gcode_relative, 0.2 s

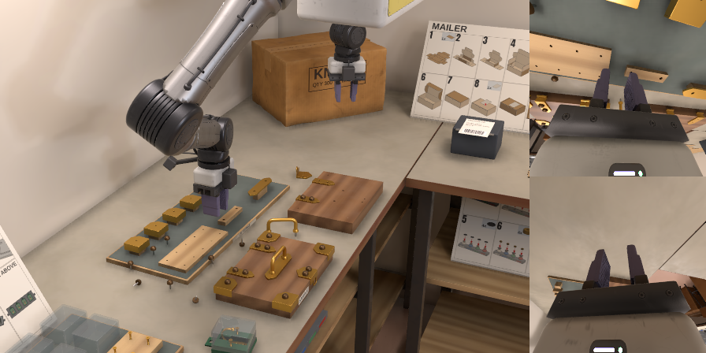R 197 -400 947, 0 0 -100, -86 -50 0, 30. L 259 188 866, 0 1 -100, 4 -100 -1, 26. Base. Camera -539 1464 1648, 42 -80 -43, -89 -46 -1

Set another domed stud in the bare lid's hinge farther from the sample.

T2 G91 G1 X17.9 Y41.6 Z1.4 A-0.4 B-0.3 C-0.1 S25.8
